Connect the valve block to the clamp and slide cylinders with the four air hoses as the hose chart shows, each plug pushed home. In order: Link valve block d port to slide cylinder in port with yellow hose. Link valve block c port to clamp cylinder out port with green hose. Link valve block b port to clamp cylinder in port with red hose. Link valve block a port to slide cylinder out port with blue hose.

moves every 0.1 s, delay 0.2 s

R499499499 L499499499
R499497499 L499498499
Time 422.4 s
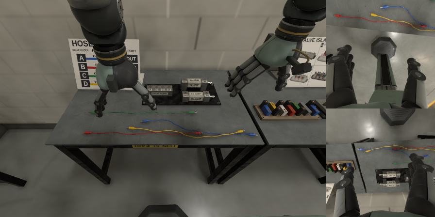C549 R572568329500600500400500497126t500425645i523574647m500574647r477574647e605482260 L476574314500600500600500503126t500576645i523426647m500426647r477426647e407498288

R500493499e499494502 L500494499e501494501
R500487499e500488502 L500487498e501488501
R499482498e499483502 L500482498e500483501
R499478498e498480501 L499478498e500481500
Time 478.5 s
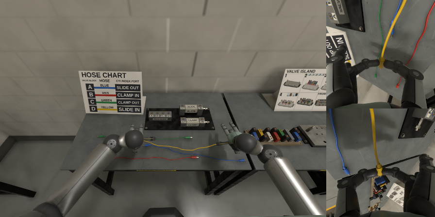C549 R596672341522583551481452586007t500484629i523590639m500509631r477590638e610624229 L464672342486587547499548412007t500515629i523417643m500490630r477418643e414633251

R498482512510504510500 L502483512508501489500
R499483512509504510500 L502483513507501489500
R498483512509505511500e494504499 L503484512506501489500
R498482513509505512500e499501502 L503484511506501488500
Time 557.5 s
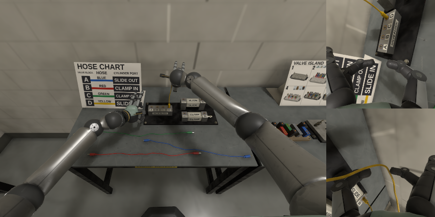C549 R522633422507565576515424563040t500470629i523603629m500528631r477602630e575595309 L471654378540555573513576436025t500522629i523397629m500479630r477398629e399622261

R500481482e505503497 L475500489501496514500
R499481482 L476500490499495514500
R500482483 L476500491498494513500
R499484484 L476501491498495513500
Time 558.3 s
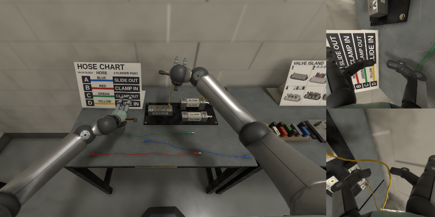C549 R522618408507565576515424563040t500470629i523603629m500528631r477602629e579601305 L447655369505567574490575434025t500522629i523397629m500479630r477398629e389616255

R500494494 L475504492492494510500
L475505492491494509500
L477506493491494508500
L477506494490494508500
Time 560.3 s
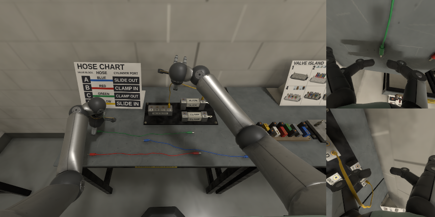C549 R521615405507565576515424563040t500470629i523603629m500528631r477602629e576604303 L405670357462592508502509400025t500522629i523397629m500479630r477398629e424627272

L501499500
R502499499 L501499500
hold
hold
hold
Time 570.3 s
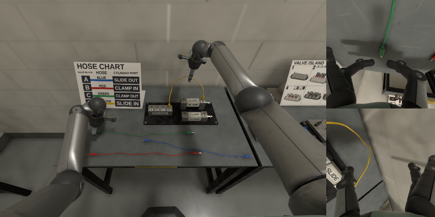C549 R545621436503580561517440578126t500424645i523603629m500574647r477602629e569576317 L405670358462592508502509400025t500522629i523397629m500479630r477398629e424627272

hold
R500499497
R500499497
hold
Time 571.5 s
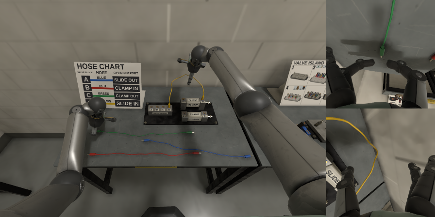C549 R545626436503580561518440578126t500424645i523603629m500574647r477602629e570579317 L405670358462592508502509400025t500522629i523397629m500479630r477398629e424627272

R501494493506496497500t500503500m500497500
R501491486511492495500t500506500m500494500
R500492481511493494500t500509500m500491500
R498492481508495494500t500510500m500490500e524514488
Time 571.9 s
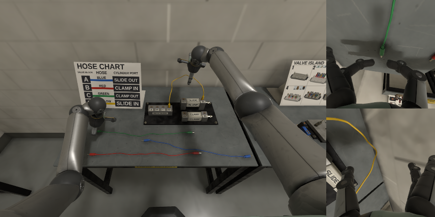C549 R545624435503577563515437576126t500425645i523603629m500573647r477602629e573581315 L405670358462592508502509400025t500522629i523397629m500479630r477398629e425627271

R498494483506496495500t500510500m500490500
R498495484505497495500t500508499m500489499
R497497482504498495500t500507499m500489499
R496497480504498495500t500506499m500489500
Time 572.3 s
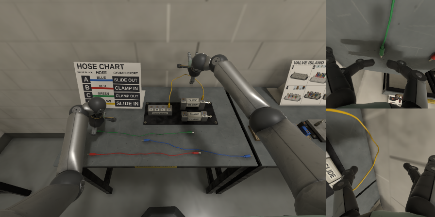C549 R544621428503568574502426568108t500436646i523603629m500561647r477602629e585590309 L405670358462592508502509400025t500522629i523397629m500479630r477398629e424627272

R496497479503498495500t500506500m500489500
R497497479503499495500t500507500m500489495
R496498478502499496500t500508500m500488491
R496498479501500496500t500509500m500489487
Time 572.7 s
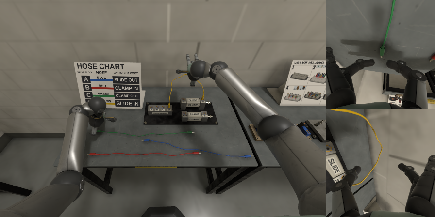C549 R543620420506563578494423563087t500443645i523603629m500548646r477602629e591594305 L405670358462592508502509400025t500522629i523397629m500479630r477398629e424627272

R495500478501500496500t500509497m500490488
R494502476501499497500t500509494m500490492
R494505473500499497500t500509492m500490497e505506493
R492507471499499497500t500509489m500494499
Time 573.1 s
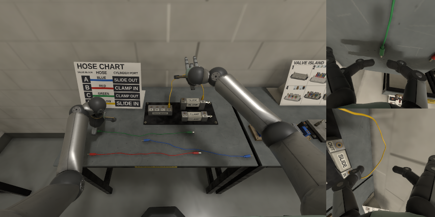C549 R541620411509560579489421561063t500452645i523603629m500533634r477602629e595597301 L405670358462592508502509400025t500522629i523397629m500479630r477398629e424627272

R491509471498499498500t500510488m500495500
R489511470497500498500t500510491m500495500
R488513470496500498500t500508495m500496500
R487515469496500499500t500507499
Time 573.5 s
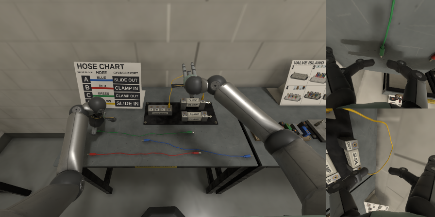C549 R538623399510561579485423561042t500464634i523603629m500524631r477602629e597602297 L405670358462592508502509400025t500522629i523397629m500479630r477398629e424627272

R488515470495500500500t500506501 L500500499
R487516471494500500500t500503501 L500501499
R487516473494501499500t500503500i500498502m500497499r500498501 L499501499
R488517474493501499500t500501500i500500499m500500501r500500499 L499502499
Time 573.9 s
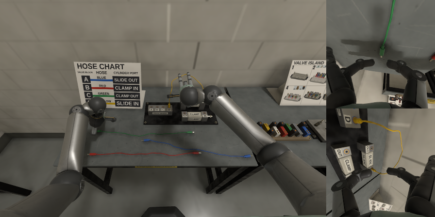C549 R532630385511565575483427566030t500473629i523603629m500521631r477602629e591612290 L405670358462592508502509400025t500522629i523397629m500479630r477398629e424627272

R489517477493502500500t500503500m500501500r500501499 L500503499
R490516480493502499500t500502499i500499500m500498499r500501500 L500503499
R491516482492503499500t500503500i500504497m500501500r500501500 L500503499
R492515484492503499500i500504496 L500503499
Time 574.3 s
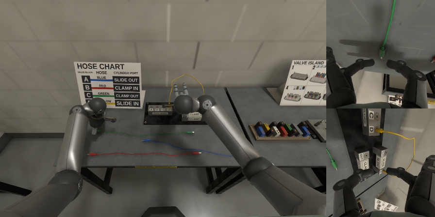C549 R527638375512573568484434573027t500475629i523601631m500520631r477601629e581623283 L405672358462592508502509400025t500522629i523397629m500479630r477398629e423627272

R493515485492503499500t500501500i500504496 L500504499
R493516485492503498500i500504497 L500504499
R493517485491503498500i500502498 L500503499
R494516487491503498500i500504497 L500503499
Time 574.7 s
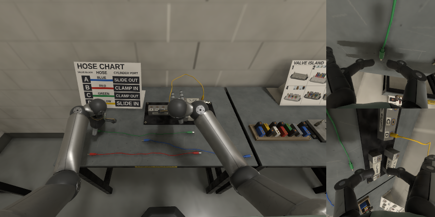C549 R524645368516580558486444582025t500478629i523600632m500520631r477603629e571628277 L405674358462592508502509400025t500522629i523397629m500479630r477398629e421626272

R494517487491504498500i500501499 L500503499
R493517488490504497500 L500503499
R493517489490504497500e477498502 L500503499
R493517490490504496500i500502498 L499503499
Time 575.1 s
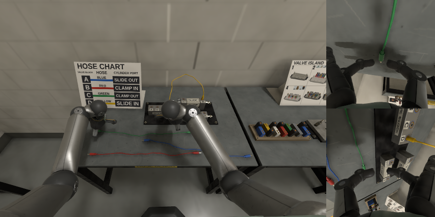C549 R521653362521587545489456589025t500478629i523603629m500521631r477602629e562630275 L404676358462592508502509400025t500522629i523397629m500479630r477398629e420626272

R494518491490504496500 L500503500
R495519492489504496500 L501502500
R496520493488504495500 L501501499
R496519495489505494500 L500501499
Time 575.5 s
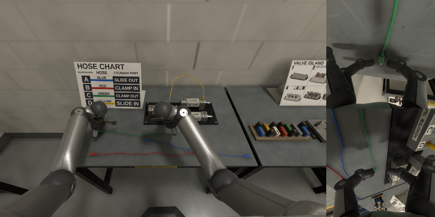C549 R518662357528591530492471595025t500478629i523601631m500521631r477602629e553629275 L404678358462592508502509400025t500522629i523397629m500479630r477398629e418625272

R497512497494503496500
hold
R502499498500500500500
hold
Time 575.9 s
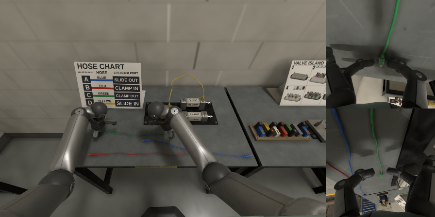C549 R516670355537592514497486599025t500478629i523601631m500521631r477602629e548626279 L404679358462592508502509400025t500522629i523397629m500479630r477398629e417625271

hold
hold
R501500500
R501500501
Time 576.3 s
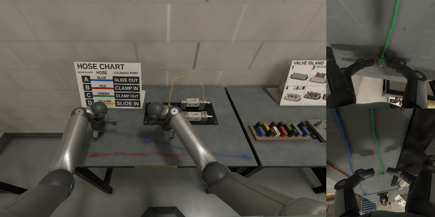C549 R516670355537592514497486599025t500478629i523601631m500521631r477602629e548626279 L404679359462592508502509400025t500522629i523397629m500479630r477398629e417625272

hold
R501499499
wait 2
L501499499
L501501499
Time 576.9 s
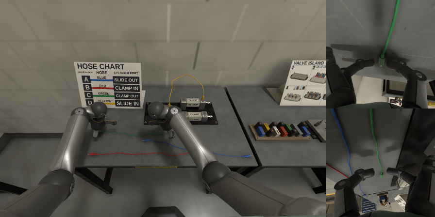C549 R516670355537592514497486599025t500478629i523601631m500521631r477602629e548626280 L404679359462592508502509400025t500522629i523397629m500479630r477398629e417625271

L501501499
L501500499
L502500499
L502501499
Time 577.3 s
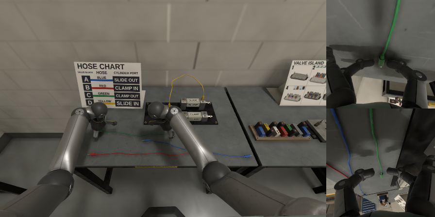C549 R516670355537592514497486599025t500478629i523601631m500521631r477602629e548626280 L404680359462592508502509400025t500522629i523397629m500479630r477398629e417625271

L501501499
L500501499
L501502499
L501499499
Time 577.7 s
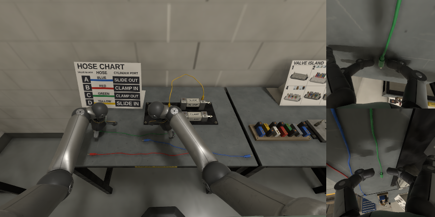C549 R516670355537592514497486599025t500478629i523601631m500521631r477602629e548626280 L404680359462592508502509400024t500522629i523397629m500479630r477398629e416625272

L501498499
Lt500501500
hold
hold
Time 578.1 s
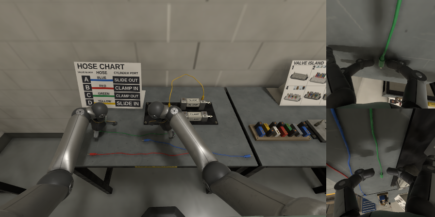C549 R516670355537592514497486599025t500478629i523601631m500521631r477602629e548626280 L404680359462592508502509400024t500522629i523397629m500479630r477398629e416625272

hold
Lt500498500m500502500
Lt500495500m500504500
Lm500504500
Lt500496500m500504500
Lt500497500m500504500
Lt500497500m500504500
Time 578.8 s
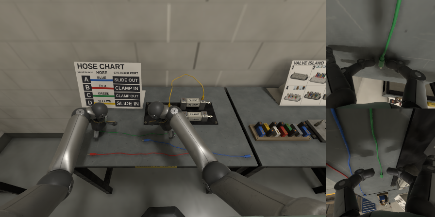C549 R516670355537592514497486599025t500478629i523601631m500521631r477602629e548626280 L404680359462592508502509400020t500520629i523397629m500482630r477398629e416625271

Lt500497500m500504500
Lt500497500m500504500
Lt500496500m500504501
Lt500496500m500504501
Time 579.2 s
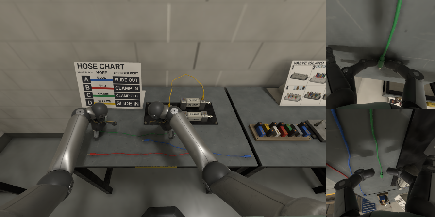C549 R516670355537592514497486599025t500478629i523601631m500521631r477602629e548626280 L404680359462592508502509400012t500516629i523397629m500487630r477398629e416625271

Lt500500499i500501501m500501499
Lt500499498i500504504m500505496r500502502
Li500506505r500505504
Lt500497498i500506505m500506497r500506505
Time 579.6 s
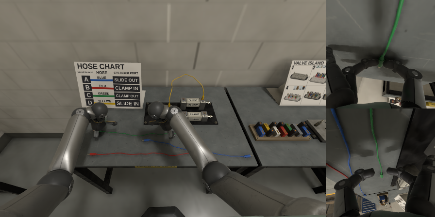C549 R516670355537592514497486599025t500478629i523601631m500521631r477602629e548626280 L404680359462592508502509400007t500514630i523397629m500489632r477398629e416625272

Li500506505m500505498r500506505
Li500506505r500506505
Li500506505r500507505
Li500504503r500507504
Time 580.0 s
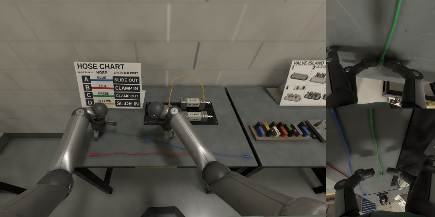C549 R516670355537592514497486599025t500478629i523601631m500521631r477602629e548626280 L404680359462592508502509400007t500514629i523403634m500490630r477403634e416625271

L501498498r500507504
L500496498i500503502r500507504
L501495499
L501495499
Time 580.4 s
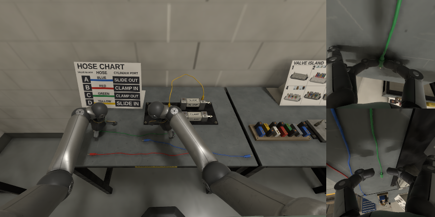C549 R516670355537592514497486599025t500478629i523601631m500521631r477602629e548626280 L404680359462592508502509400007t500514629i523406636m500490630r477411639e416625271

L500495499i500503502r500503502
L499495499
L497495498
L493494498
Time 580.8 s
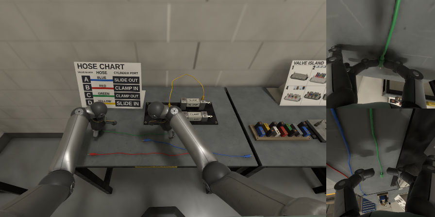C549 R516670355537592514497486599025t500478629i523601631m500521631r477602629e548626280 L404678358462592508502509400007t500514629i523409638m500490630r477416642e417625271

L489493497
L485493497
L483493497
L481493497
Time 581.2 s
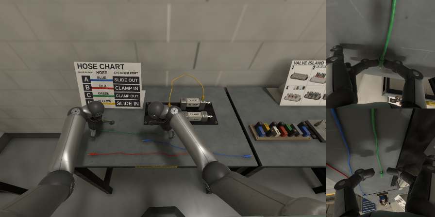C549 R516670355537592514497486599025t500478629i523601631m500521631r477602629e548626280 L400676358462592508502509400007t500514629i523411640m500490630r477418643e417625271

L482495497
L484496497
L486496497
L487497497
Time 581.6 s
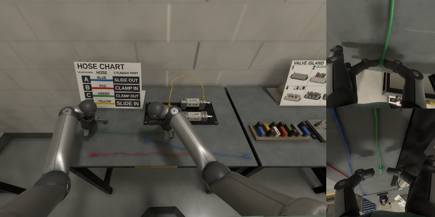C549 R516670355537592514497486599025t500478629i523601631m500521631r477602629e548626280 L393674357462592508502509400007t500514629i523411640m500490630r477418643e414625270

L488497497
L487497497
L487497497
L487497498
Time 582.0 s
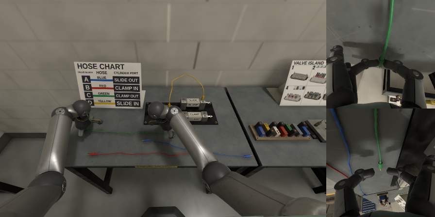C549 R516670355537592514497486599025t500478629i523601631m500521631r477602629e548626280 L386673356462592508502509400007t500514629i523411640m500490630r477418643e411624270

L488497498
L488497497
L488498497
L490498498
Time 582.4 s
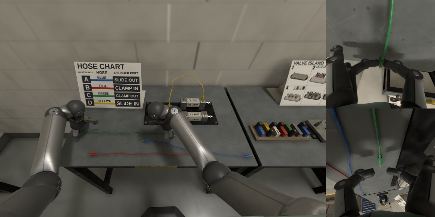C549 R516670355537592514497486599025t500478629i523601631m500521631r477602629e548626280 L380673356462592508502509400007t500514629i523411640m500490630r477418643e408622269

L495498499
hold
hold
hold
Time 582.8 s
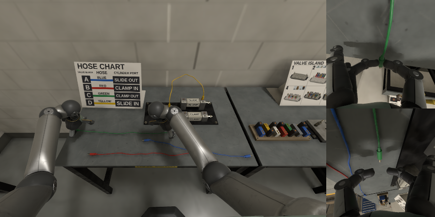C549 R516670355537592514497486599025t500478629i523601631m500521631r477602629e548626280 L375673355462592508502509400007t500514629i523411640m500490630r477418643e406621269

hold
R499502500500501500500
R497504501
R497505502499502500500
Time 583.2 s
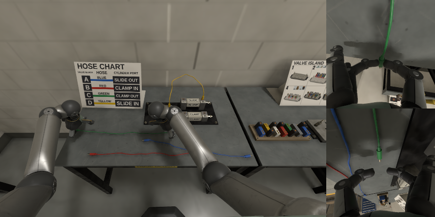C549 R516670355537592514497486599025t500478629i523601631m500521631r477602629e548626280 L375673355462592508502509400007t500514629i523411640m500490630r477418643e406621269

R497506502499502500500
R498506501499502500500
R499505500 Li500501501m500506497
R499505500500501501500 L501498498
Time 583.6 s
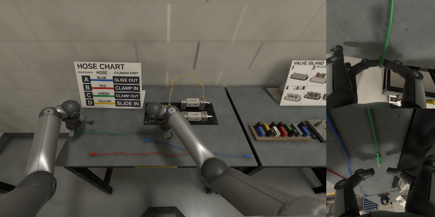C549 R514673356538592512500488599025t500478629i523601631m500521631r477602629e547624282 L375673355462592508502509400007t500514629i523411640m500490630r477418643e406621269

R500506500
R501506499 Li500498498
R501506499
R501506499
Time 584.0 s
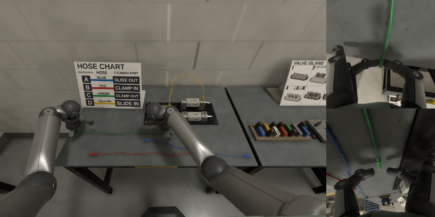C549 R514675357538592510501488599025t500478629i523601631m500521631r477602629e547623283 L375673355462592508502509400007t500515629i523411640m500490630r477418643e406621269

R501505499
hold
hold
hold
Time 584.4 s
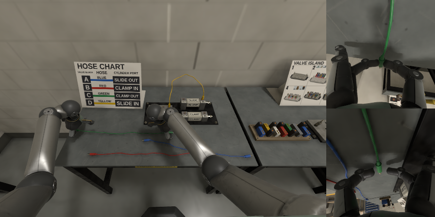C549 R514679357538592510501488599025t500478629i523601631m500521631r477602629e548623284 L375673355462592508502509400007t500515629i523414642m500490630r477418643e406621269

R501500499
R501501499
R501501499
R501501499
R501501499
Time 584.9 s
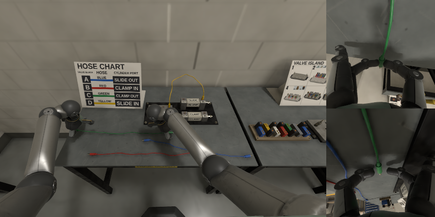C549 R514679357537592511501488599025t500478629i523601631m500521631r477602629e548623284 L375673355462592508502509400007t500515629i523414642m500490630r477418643e406621269

R502501499
R502501499
R501501499i500502498
R501502499
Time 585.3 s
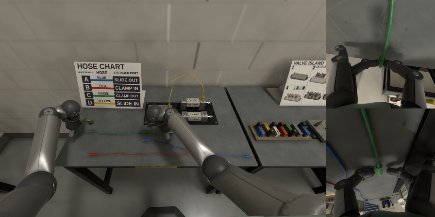C549 R514680357537592511501488599025t500478629i523601631m500521631r477602629e548623284 L375673355462592508502509400007t500515629i523414642m500490630r477418643e406621269

R501499499i500502498
hold
Ri500503497
hold
hold
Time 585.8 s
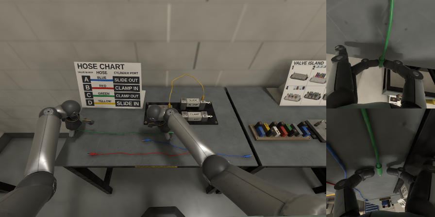C549 R514680357537592511501488599025t500478629i523601630m500521631r477602629e548623284 L375673355462592508502509400007t500515629i523414642m500490630r477418643e406621269

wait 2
Rt500504500i500502498m500496500
Rt500505500i500501499m500495500
Rm500495500 Lt500497500m500506496
Rt500504500m500495500
Rm500495500
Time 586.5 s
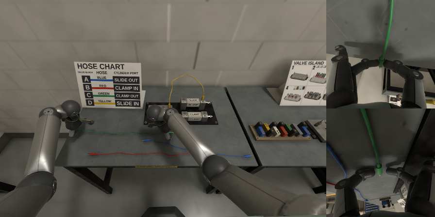C549 R514680357537592511501488599020t500480629i523601630m500518631r477602629e548623284 L375673355462592508502509400007t500515629i523414642m500490630r477418643e406621269

Rt500503500m500495500
Rt500503500m500495500
Rt500504500m500495500
Rt500504500m500498500
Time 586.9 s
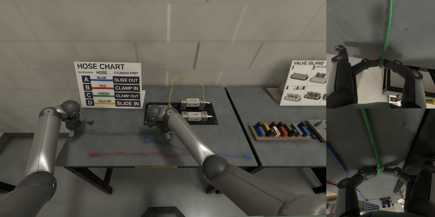C549 R514680357537592511501488599011t500484629i523601631m500512631r477602629e548623284 L375673355462592508502509400007t500515630i523414642m500490630r477418643e406621269

Rt500500499i500501499m500497498
Rt500501498i500498502m500495496r500496503
Ri500495504r500493506
Rt500504498i500493505m500494497
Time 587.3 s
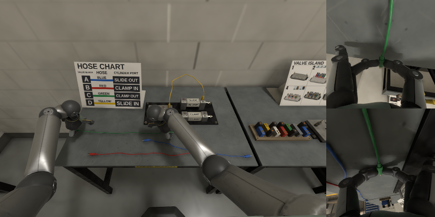C549 R514680357537592511501488599007t500486630i523601631m500511631r477602629e548623284 L375673355462592508502509400007t500515630i523414642m500490630r477418643e406621269

Ri500492506m500495498r500494505
Ri500494505r500494504
Ri500494505
hold
